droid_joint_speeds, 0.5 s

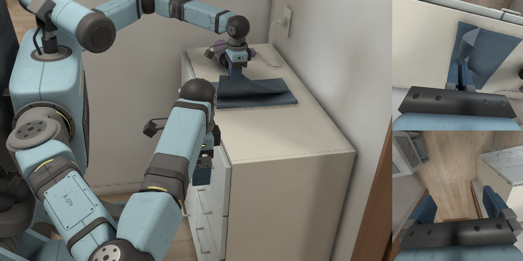R joints 102 71 -80 134 -72 102 -115, 379 -330 1082, 0 0 -100, 0 100 0, 94. L joints 97 44 -95 97 95 -89 52, 624 263 988, 0 0 -100, 0 100 0, 5. Torso joints 213. Camera 216 -1152 1729, 16 82 -55, 98 -18 2

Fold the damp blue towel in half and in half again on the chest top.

[-0.01, 0.00, 0.00, 0.00, -0.01, -0.01, 0.00, 0.00, -0.13, -0.41, -0.02, -0.10, -0.09, 0.11, 0.31, 0.98, 0.004]
